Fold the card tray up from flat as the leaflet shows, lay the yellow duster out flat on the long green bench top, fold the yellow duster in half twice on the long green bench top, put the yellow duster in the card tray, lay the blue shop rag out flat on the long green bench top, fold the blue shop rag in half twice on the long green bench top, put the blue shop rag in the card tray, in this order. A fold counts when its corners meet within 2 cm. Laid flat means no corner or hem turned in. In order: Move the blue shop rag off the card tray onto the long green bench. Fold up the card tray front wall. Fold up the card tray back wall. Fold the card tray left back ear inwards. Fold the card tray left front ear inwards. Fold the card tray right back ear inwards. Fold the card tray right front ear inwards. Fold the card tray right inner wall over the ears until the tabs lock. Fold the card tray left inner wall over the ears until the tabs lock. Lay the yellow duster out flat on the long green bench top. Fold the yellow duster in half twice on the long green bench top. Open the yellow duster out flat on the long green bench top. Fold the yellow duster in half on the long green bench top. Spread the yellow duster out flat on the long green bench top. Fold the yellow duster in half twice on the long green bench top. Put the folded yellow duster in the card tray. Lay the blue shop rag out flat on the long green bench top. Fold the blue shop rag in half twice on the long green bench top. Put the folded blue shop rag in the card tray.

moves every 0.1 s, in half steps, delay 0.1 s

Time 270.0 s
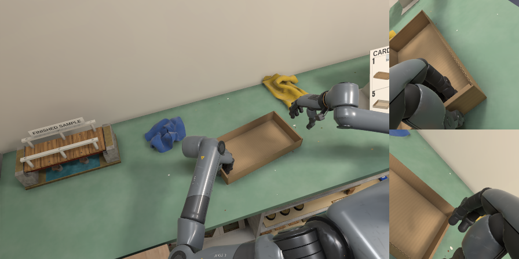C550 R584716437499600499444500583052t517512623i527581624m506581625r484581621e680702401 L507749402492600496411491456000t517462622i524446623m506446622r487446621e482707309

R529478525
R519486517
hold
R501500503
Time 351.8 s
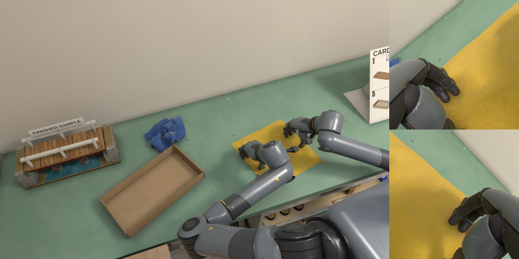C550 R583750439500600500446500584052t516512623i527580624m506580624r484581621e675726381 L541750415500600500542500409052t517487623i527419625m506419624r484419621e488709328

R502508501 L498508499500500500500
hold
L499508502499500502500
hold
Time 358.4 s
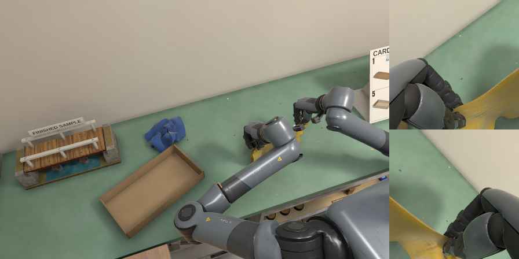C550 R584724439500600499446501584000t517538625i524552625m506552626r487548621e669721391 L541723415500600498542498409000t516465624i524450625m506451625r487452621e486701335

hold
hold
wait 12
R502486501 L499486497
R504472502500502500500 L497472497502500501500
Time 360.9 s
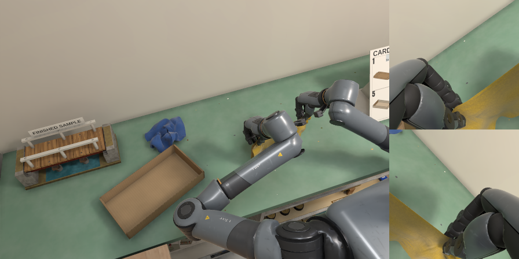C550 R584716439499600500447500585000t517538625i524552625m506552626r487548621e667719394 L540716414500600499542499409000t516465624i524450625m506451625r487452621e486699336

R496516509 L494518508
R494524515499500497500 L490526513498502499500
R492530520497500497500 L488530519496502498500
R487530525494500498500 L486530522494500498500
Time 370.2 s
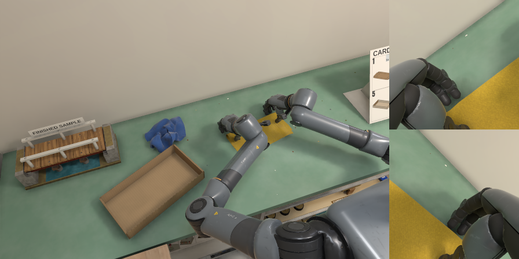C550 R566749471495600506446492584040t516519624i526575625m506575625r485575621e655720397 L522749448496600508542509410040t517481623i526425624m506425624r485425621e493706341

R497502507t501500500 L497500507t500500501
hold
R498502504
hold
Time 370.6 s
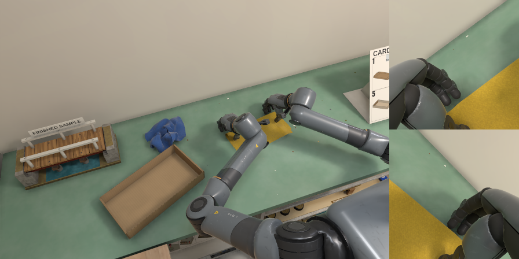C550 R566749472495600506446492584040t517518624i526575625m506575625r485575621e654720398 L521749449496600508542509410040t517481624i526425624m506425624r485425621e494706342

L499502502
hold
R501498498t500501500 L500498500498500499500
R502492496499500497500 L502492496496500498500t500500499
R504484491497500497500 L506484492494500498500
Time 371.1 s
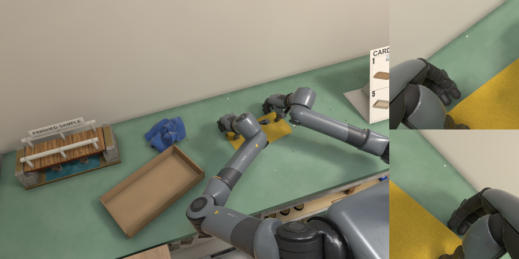C550 R566749472495600506446492584040t517518624i526575625m506575625r485575621e654720398 L521749449497600507542508410040t517481624i526425624m506425624r485425621e494706342

R504476484495500496500 L509478484494500498500
R506478481493500495500 L510478480493500497500
R507482479493500495500 L511484479493500497500
R504490480494500498500 L511490483
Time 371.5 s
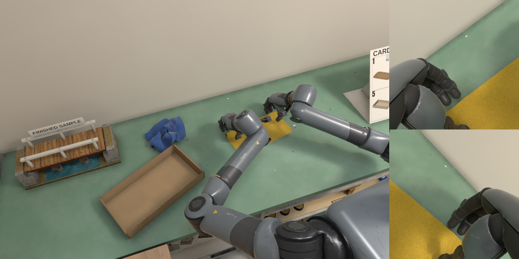C550 R567745469498600503446497584039t517519624i526575625m506575625r485575621e654719399 L523745446498600503542503409040t517481623i526425624m506425624r485425621e493705342

R504494484496500498500 L510496487496500498500
R502496490 L506498492
R502498496
hold
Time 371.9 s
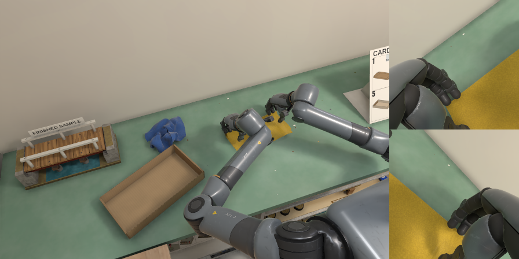C550 R568744465500600500446500584039t517519624i526575625m506575625r485575621e655719398 L525743443500600500542500409040t517481623i526425624m506425624r485425621e492705341

hold
Lt500502500i500497500
Lt500514501i502482499m500490500r500496500
Lt499535497i504465494m500474498r498481500
Lt500547488i505456487m500457491r497467496
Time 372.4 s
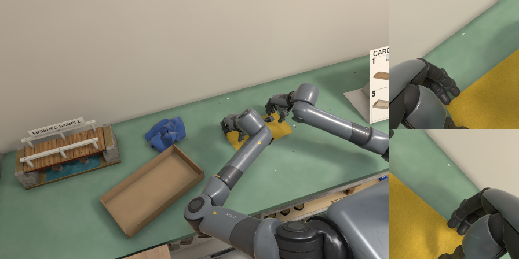C550 R568744465500600500446500584039t517519624i526575625m506575625r485575621e655719398 L525743443500600500542500409055t517489624i527415624m506420624r485423621e492705341

Lt501541483i504462483m500455483r496457488
Lt501525485m500469485r496463484
hold
Lm500495497r499489492
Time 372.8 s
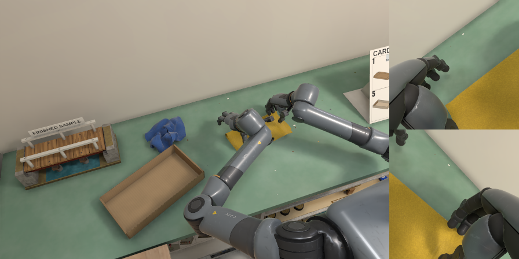C550 R568744465500600500446500584039t517519624i526575625m506575625r485575621e655719398 L525743443500600500542500409096t517530614i532372608m506372609r480376609e492705341

Li500499499
Lt500501498
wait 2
Rt500498500i500503500
Rt499485501i502518499m500510500r500504500
Rt499466497i503535494m500525498r499515500
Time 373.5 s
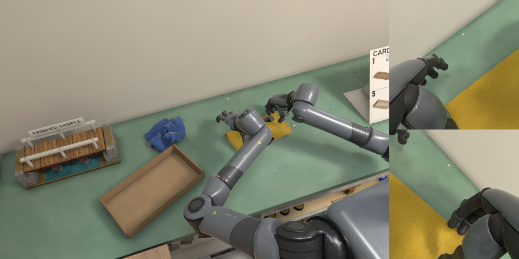C550 R568744465500600500446500584040t517519624i526575625m506575625r485575621e655719398 L525743443500600500542500409096t517536606i532370606m506369608r480369604e492705341

Rt500454488i504543487m500542490r497536494
Rt501459483i504536484m500546483r496546487
Rt501474485i503523487m500532485
Ri501511492r498518491
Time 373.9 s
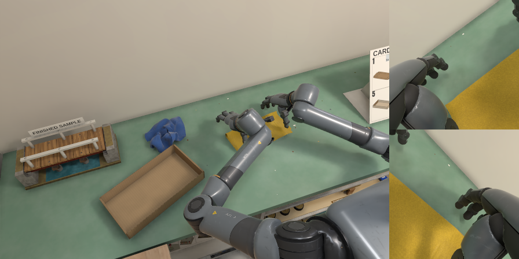C550 R568744465500600500446500584096t517478617i531619614m506615617r482608617e655719398 L525743443500600500542500409096t517536606i532370606m506369608r480369604e492705341

Rr499510493
hold
hold
Rt500499498
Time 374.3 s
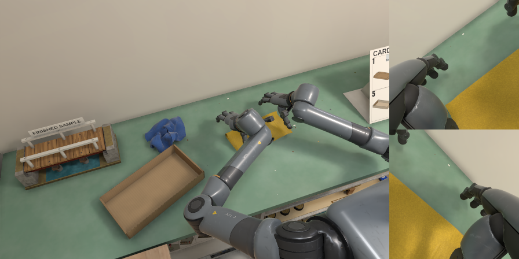C550 R568744465500600500446500584096t517464608i532630606m506631608r480629605e655719398 L525743443500600500542500409096t517536606i532370606m506369608r480369604e492705341

hold
Ri500499501m500499501r500499501 Lt500499501i500501501m500501501r500501501
R501502498t500506505i499494506m500493506r501493506 L501502498t500494505i499507506m500507506r501506506
R502506496498502499500t500509509i499488510m500488510r501488510 L500504496t500490509i499512510m500512510r501512510
R500510494t500512509i499488509m500488509r501488509 L500508494t500489509i499512510m500513510r501511509
R500512494t500511506i499489508m500490507r501490507 L500510494t500489507i499512508m500512508r501512509
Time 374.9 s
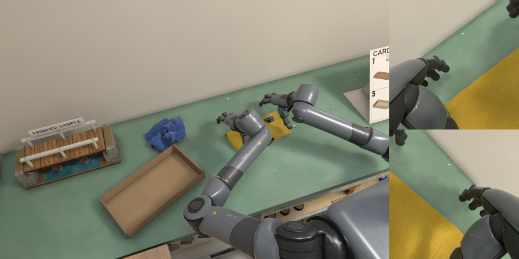C550 R568744465500600500447500585096t517468611i531624611m506625613r480624610e655719398 L525744443500600500542500409096t517532611i531376612m506375613r480375609e492705341

R500512494t500504502i499495504 L500512494t500491504i499507504m500506504r500505503
R502512494i500496502 L500510494t500498502i500503501m500501500r501505503
R502510494i500498501r500499501 L500510494t499496502i500506502m500502499
R502508496t500501499 L500508494t500507497i500501501m500501501
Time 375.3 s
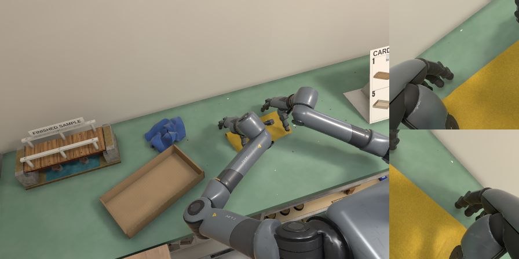C550 R568747464500600499447500585096t517477617i530614619m506615620r481615616e655720397 L525746442500600500542500409096t517521618i530387619m506385620r481385616e492706340

R501504498t500503500 Lt500500499
Rt500499500 Lt500499500
Rt500506503i500496502m500497501
Rt500501500i500499500m500499500 L500500500
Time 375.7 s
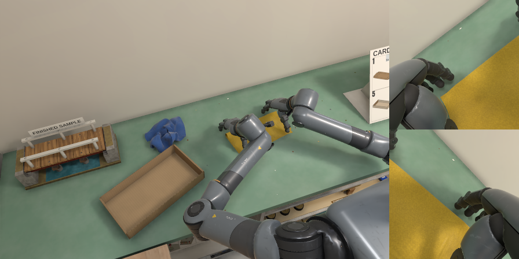C550 R568748463500600499447501585096t517478617i530613619m506615620r481614617e656721397 L525747441500600500542500409096t517522618i530388620m506386621r481387617e492707339

Rt500509503i500496502m500498501
R500502500502500501500t500499499i500502499m500501500 L500502500t500499500
R498506499505500504500 L500506500504500500500
R498508499507500505500t500497499 L498508499506500502500
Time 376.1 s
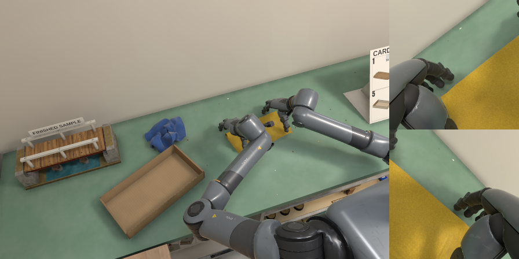C550 R568748463500600500447500585096t517483619i530611621m506613621r481614617e656721396 L525747441500600500542500409096t517519619i530388620m506386621r481387617e492707339

R498508499507500505500 L498508499506500502500
R498508499506500502500 L498506499504500502500
hold
L500500500
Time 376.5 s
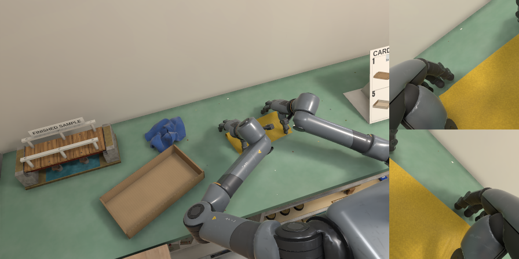C550 R568750463497600504447495585096t517480618i530613619m506614621r481614617e657722394 L525749441499600504542504409096t517519619i530388620m506386621r481387617e492708337

hold
hold
R500502500 L500502500
R500506500 L500506500
R500508500 L500508500
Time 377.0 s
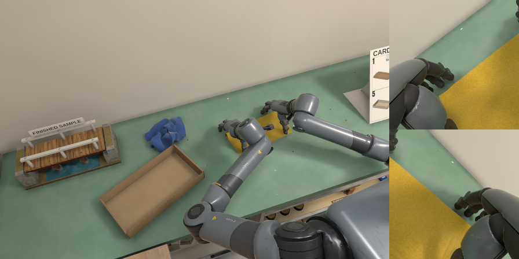C550 R568750463497600505447494585096t517480618i530613619m506614621r481614617e657722394 L525749441498600504542504409096t517519619i530388620m506386621r481387617e492708337

hold
R500504500 L500502500
L500504500
hold
hold
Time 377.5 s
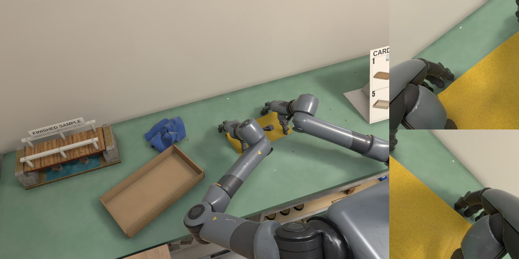C550 R568751464497600504447495585096t517480618i530613619m506614621r481614617e657722394 L525750441499600504542504409096t517519618i530388620m506386621r481387617e492708337

L500502500
hold
Rt500504502i500497502m500496502r500496502 Lt500496502i500504502m500505502r500503502
R499502502t500505503i500496503m500495503r501495503 L499502502t500495503i499505503m500506503r500504503
R498502504i499495503r501495503 L498502506m500506503r500504503
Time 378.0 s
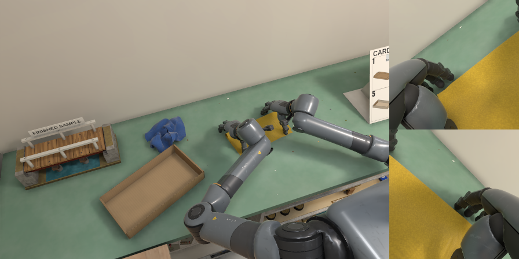C550 R568751464497600504447495585096t517480618i530613620m506613621r481614617e657722394 L525750441499600504542504409096t517519619i530388620m506387622r481387618e492708337

R497504507t500506503i499494503m500495502r500495503 L495504507t500494503i499505503m500505502r501505502
R496504509t500505502 L495504507i500502501m500501500r501507501
R497504507 L495504507t500495502m500501500r500504501
R498504506t500506502m500501500r500496500 L495504507t500493502i500501500m500501500r500504500
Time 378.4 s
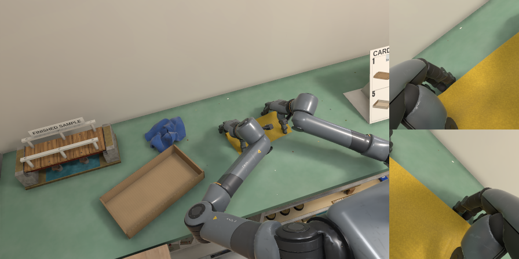C550 R567751464497600504447495585096t517482620i529607623m506607624r482607621e656722395 L524750442499600504542504409096t516517620i529395624m506394625r482394621e492708338

R498504504t500510503i500497501m500499500r500494500 Lt501487504i500505502m500503501r500504500
Rt500505502i500501500r500501500 Lt501497501i500499500m500501500r500499500
Rt501506502i500498501m500497501r500497500 Lt501498501i500499500r500499500
Rt501510503i500494502m500495501r500496500 Lt501499501r500497500
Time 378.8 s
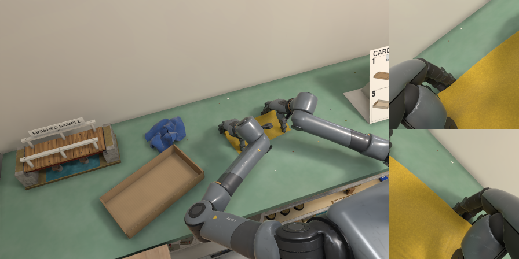C550 R567750465497600504447495585096t516486621i529604624m506606624r482603621e655722395 L524750443499600503542504409096t516512622i529397624m506395625r482398621e492708338

Rt501511503 Li500502501m500501500r500501500
Rt501512504i499492501m500493500r500495500 Lt500492502i500505501m500503500r500505500
Rt501508502i500496500r501494500 Lt500486503i499508502m500504500
Rt501505502 Lt500486503i499509501m500507500r501507500
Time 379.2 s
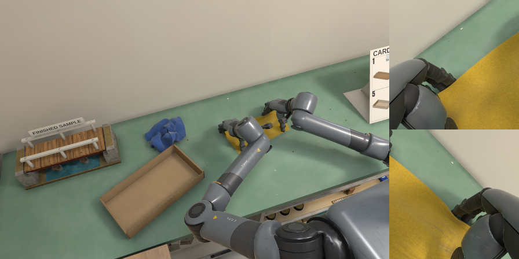C550 R567750465497600504447495585091t516491623i528598626m506601625r483599621e655722395 L524750443499600504542504409096t517512622i529398625m506396625r482398621e492708338

Rr500496500 Lt501490502i500505500r501506500
Rm500499500r500497500 Lt501494502m500504500r501506500
Rt500503501 L497508503t501496501m500502500r500504500
Rt500502501 Lt501497501r500503500
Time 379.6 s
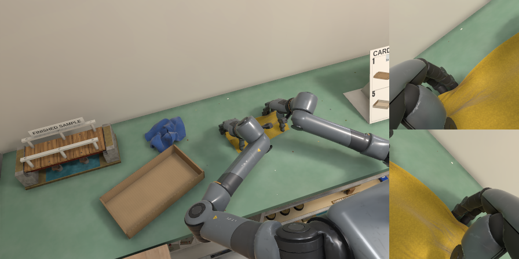C550 R567750465497600504447495585087t516493623i528596625m506597625r483593621e655722395 L524749443499600504542504409084t516504624i528406625m506403625r483406621e492708339

Ri500501500 Lt501498500
Lt501499500
R500508504t501507502i500498500m500499500 L497508503i500499500r500499500
R498506506t501512503i500494501m500497500 L496506505i500498500m500499500r500496500
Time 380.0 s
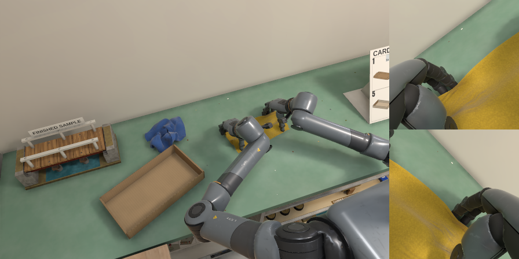C550 R567750465497600504447495585088t516492623i528597625m506597625r483592621e655722396 L524749443499600504542504409085t516505624i528405625m506403625r483409621e492708339

R497506507t501513503 L497504507t500499500i500497500m500498500r499494500
R497506507 L496504509r499494500
R497506507t501506501i500499500 L494504508t500498500r500497500
R497506507t500503501i500501500 L495504507
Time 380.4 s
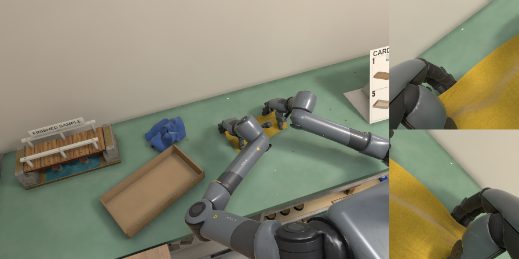C550 R566749466497600504447495585076t517500625i528591626m506594625r483592621e655721396 L523749444499600504542504409088t516507623i528402625m506402625r483402621e493707339

R498504506t500501500i500502499 Lt500497501
Rt500499500m500501500r500499500 L498502504
Rt500498499i500503499 Lt501496501
Rt500497499
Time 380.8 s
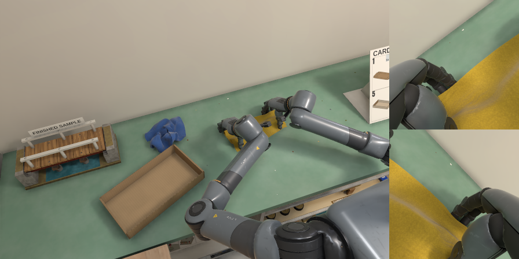C550 R566749467497600504447495585077t516500625i528593626m506594625r483591621e654721396 L523749444499600504542504409088t516506624i528402625m506402625r483402621e493707339

hold
Rr500499500
Rt500498500
hold
hold
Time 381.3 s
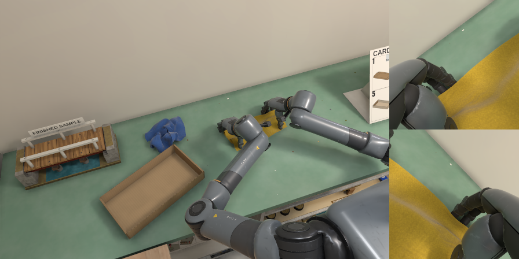C550 R566749467497600505447495585082t516496624i528595625m506595625r484590621e654721396 L523749445499600504542504409086t517504624i528402625m506402625r483402621e493707340

hold
Rt501499500i500501500
Rm500501500 Lt500502500i500496500m500496500r500496500
R498504506t501496499i500505499m500505500r499506500 L496504505t500509498i501491498m500491500r499490500
R495504511t500491497i501510498m500511499r499514499 L494504510t501512496i501491497m500490499r499490499
R493504512t500490496i501513497m500514498r499515498 L493504512t501512496
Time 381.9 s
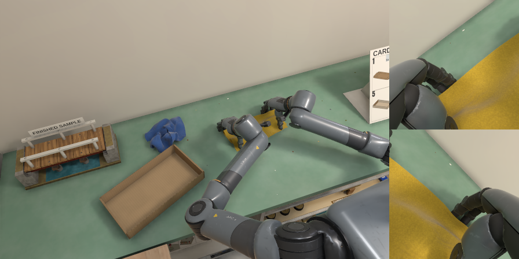C550 R566750468497600505447495585088t517493624i528598625m506598625r483593621e654721397 L522749445499600504542504409096t517509623i529396624m506396625r482395621e493707340

R494502510t500492496r499512498 L495502511t501509497
Rt500494497r499508499 L498500506t500505498
Ri500501499 L499500502t500501500
R500500500t500499500 Lt499497501
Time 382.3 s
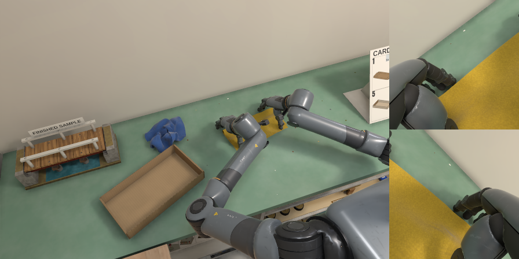C550 R564750469497600504447495585096t517483619i529609622m506610623r482609620e652720397 L521750447499600504542504409096t518519619i529396624m506391624r482391620e494707341

Rt500501501 L500502500t499496501
hold
Lt500497501
hold
hold
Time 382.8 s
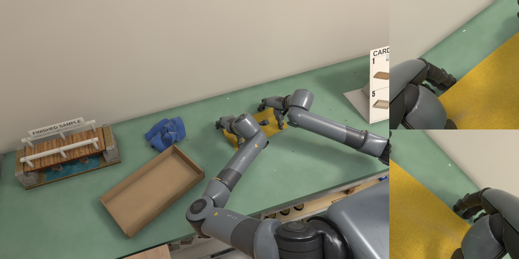C550 R564750469497600505447494585096t517484620i529609621m506610623r482610620e652720397 L521750447499600504542504409096t517516620i529396624m506391624r482391620e494707341

R504488502500496500500 L497490497500504500500
R509476504498490499500 L493476495500508500500t500498501
R518464510496484498500 L487466490500514500500t500499500
R530460512496478498500 L480460485498522499500t500501500
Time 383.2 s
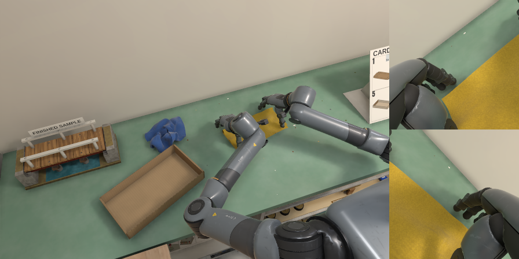C550 R566747470497600504443495582096t517484620i529609621m506610623r482610620e653719398 L520747446499600504538504408096t517515621i529396624m506391624r482391620e492706340

R539466516496474498500 L470464479496526500500t500501500
R544474518497470497500 L464470477496528500500
R548478520499470497500 L461476473498530499500
R548478520498472499500 L461478473498530499500
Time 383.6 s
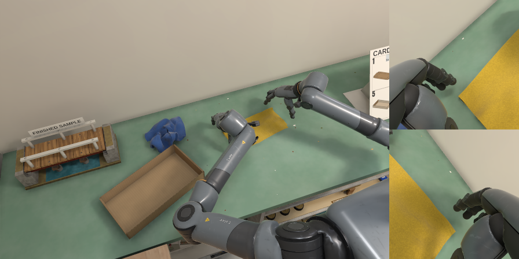C550 R574740474499600501427498568096t517484620i529609621m506610623r482610620e660714402 L514740442499600502519502402096t517515621i529396624m506391624r482391620e485701334

R544480518498474499500 L463480474498528499500
R541482517498476499500 L469480476498524499500
R531486513498482499500 L475486481498518499500
R522490509498488499500 L483488489498512499500
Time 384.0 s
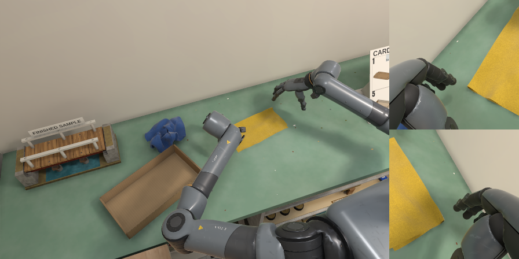C550 R583736477499600500415499553096t517484620i529609621m506610623r482610620e666709404 L506735436500600501499501400096t517515621i529396624m506391624r482391620e479695327

R513496505500494500500 L490494494498508499500e492484494
R504498502500498500500 L496498498
hold
hold
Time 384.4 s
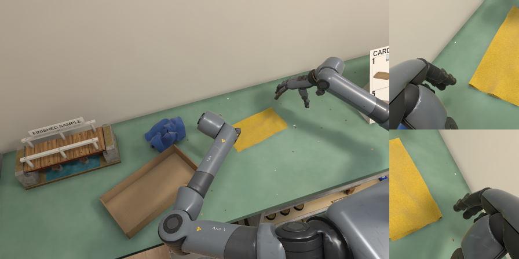C550 R585735478499600500413499550096t517484620i529609621m506610623r482610620e667708404 L505734435500600500494500400096t517515621i529396624m506391624r482391620e477692325

R489502495499506497500t500503501i500498501m500498501r500496501 L510502506498492499500t500496502i500502501m500503501r500503501
R480504492497514497500t500508503i499493503m500492501r501491501 L521502513496486498500t500490503i499508501m500508501r501508501
R468504489497520497500t500512503i499489503m500488501r501488501 L532504522494480500500t500487503i499511501m500512501r501512501
R460506488496526494500i499490502m500490501r501490501 L538508524494476500500t500487501i499511499m500512500r501512500
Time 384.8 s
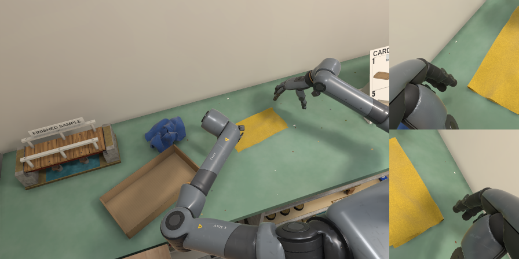C550 R583735477501600498417502556096t517488622i529606623m506605624r482604620e665708405 L507735437501600498501498400094t517510623i528402626m506396624r482397621e479693327

R455508483496528494500i499492501m500489501r501488500 L543508527494476500500t500490500i499509499m500512500r501511500
R455508483496528494500t500501500i499491500m500487500r501487500 L541508526494474500500t500499499i499509499m500512500r501511500
R457508484495528496500t500503500i499488500m500488500r501488500 L541508528494474500500t500517495i499505500m500512500r501512500
R459512485495526496500t500508500i499488500m500488500r501489500 L539512527492476499500t500514497i499506500m500510500r501510500
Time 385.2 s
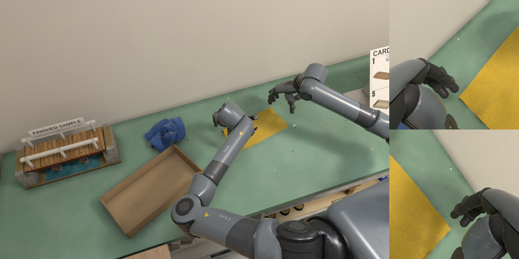C550 R573737474504600494430507571079t517496623i528593625m506590624r484589621e658710406 L516737443502600493520493402070t517499624i527414624m506412625r484411621e485696337

R462518487494524493500t500513500i499489500m500495500r500495500 L536516523492478499500t500504500i500505500m500505500r500505500
R468520489494520493500t500512500i500495500m500495500r500496500 L531518519494480500500t500492502m500503500r500503500
R475518492497516497500t500501500i500499500m500499500 L522518516496484498500t500491501
R485514494498510499500t500509500i500494500m500495500 L513514510498488499500t500491500
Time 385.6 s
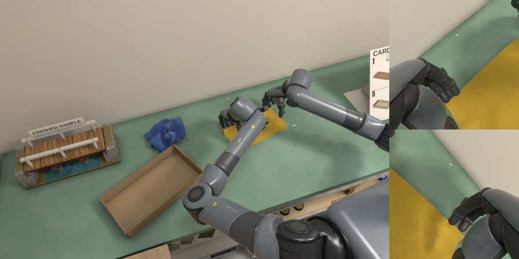C550 R566741471507599489444513582056t517509624i527581625m506582625r484581621e649710406 L524740447505599488536487407070t517506624i527420624m506419625r484419621e492698347

R493506495t500502500i500499500m500499500 L507508503t500489500
R498500499500502500500t500505500i500499500 Lt500488500
R500500500t500502500 Lt500487500
L500500500i500505500m500503500
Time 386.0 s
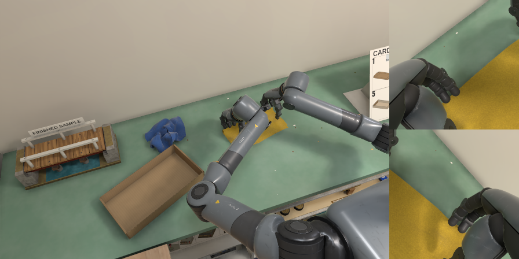C550 R564742470506599488447513584051t517512624i527579625m506580625r484580621e647711406 L525742448505599488539487409057t517493624i527420624m506420625r484420621e495699349

Lt500498500i500500501m500501500
Lt500496500i500502500m500501500
R500502500 L499502502498500499500t500499500i500498500m500499500
R499504502 L498504504
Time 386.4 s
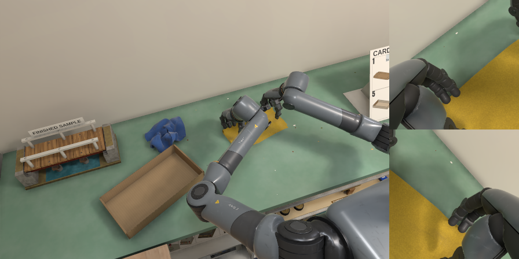C550 R564742470506599488447513584050t517513624i527580625m506580625r484580621e647711406 L525742448505599488539487409049t517487624i526422625m506421625r484420621e495699349

R498508506 L498506506i500498500
R495510507 L498510506
R495510507 L495510507
R495508507 L495510507
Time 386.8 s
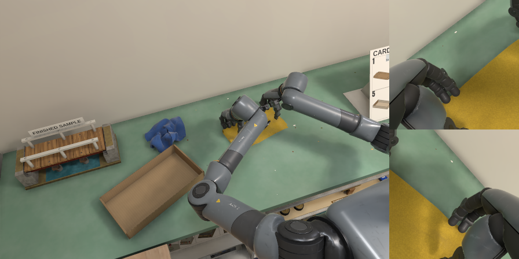C550 R564744471506599488447514584050t517514624i527580625m506580625r484580621e646711406 L525743450506599487539486409050t517486624i527420625m506420625r484420621e495699350

R497508507 L495510507
R496508509 L497510507
R496510509 L496510509
R497510507 L496510509
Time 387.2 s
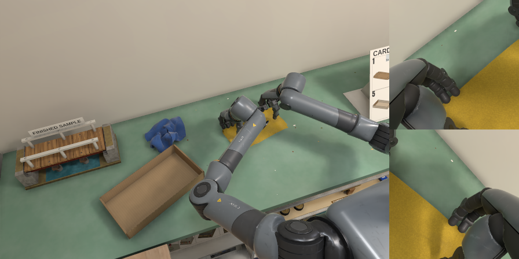C550 R563746473507599488447514584050t517514624i527580625m506580625r484580621e644711406 L523746451506599487539486409050t517486624i527420625m506420625r484420621e496700351

R498510506 L498508506
R498510504 L498508504
R497506501 L499506502
R499506502 L499506502
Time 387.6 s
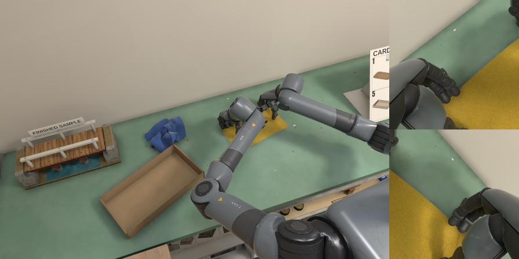C550 R562748474507599488447514584050t517514624i527580625m506580625r484580621e643711406 L523748453506599487539486409050t517486624i527420625m506420625r484420621e497700351

hold
hold
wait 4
R500502500 L498502499
R500504500 L498504499
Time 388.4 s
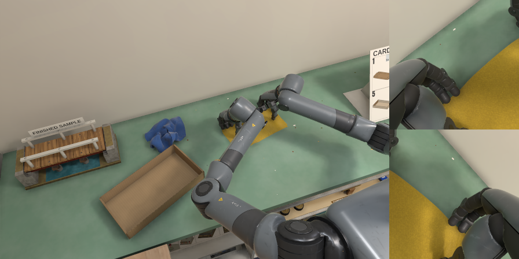C550 R562749475506599488447513584050t517514624i527580625m506580625r484580621e643711406 L523748453506599487539486409050t517486624i527420625m506420625r484420621e498700352

L500504500
R500504500 L500504500
R497504503 L498504504
R495504507 L497504507
